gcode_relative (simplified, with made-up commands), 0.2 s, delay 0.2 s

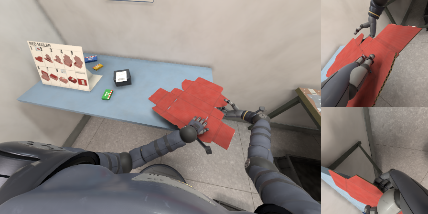R 662 -295 816, 60 78 18, 11 14 -98, 44, tips 15 17 124, 21 77 125, 4 77 125, -12 78 122, -27 79 109. L 405 -120 782, 9 2 -100, -84 54 -6, 30, tips 55 -104 74, 27 -144 96, 4 -154 101, -18 -145 97, -40 -123 85. Base. Camera 118 19 1407, 56 14 -82, 24 -97 0

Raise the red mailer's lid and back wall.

T1 G91 G1 X0.0 Y0.0 Z0.0 A0.0 B0.0 C0.0 S44.4
T2 G91 G1 X0.0 Y0.0 Z0.0 A0.0 B0.0 C0.0 S15.1
